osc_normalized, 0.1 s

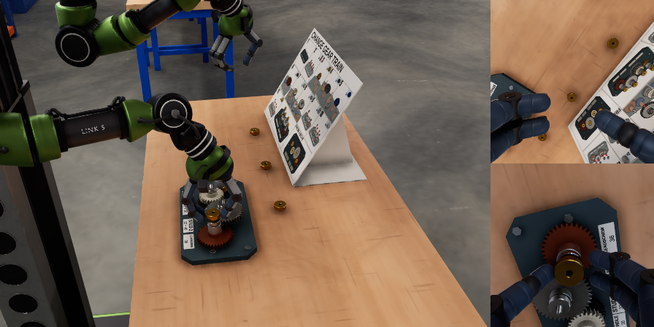R 329 -159 85, -1 -1 -100, -99 11 1, 33, tips 0 -25 146, 12 25 147, -12 25 147. L 418 202 252, 0 0 -100, 85 52 0, 38, tips 0 28 130, 12 -27 130, -12 -27 131. Base. Camera 327 -951 698, 8 84 -53, 99 -10 -2

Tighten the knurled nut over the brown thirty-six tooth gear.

[0.000, 0.000, 0.000, 0.000, 0.000, 0.000, 0.48, 0.000, 0.000, 0.000, 0.000, 0.000, 0.000, 0.000, 0.000, 0.000, 0.000, 0.000, 0.000, 0.000, 0.000, 0.000, 0.41, 0.000, 0.000, 0.000, 0.000, 0.000, 0.000, 0.000, 0.000, 0.000, 0.000, 0.000, 0.000]
